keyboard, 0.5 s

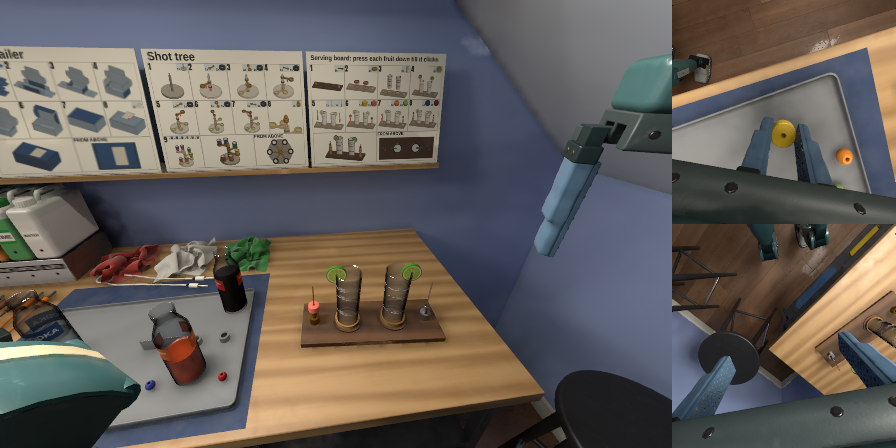R 225 105 143, 0 100 0, -90 0 44, 110. L -576 450 211, -10 97 -24, -92 0 39, 24. Base. Head 26 29. Camera 511, 0 48 88, 100 0 0

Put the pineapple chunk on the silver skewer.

L> d5 r108 w5 e4 l1 x10
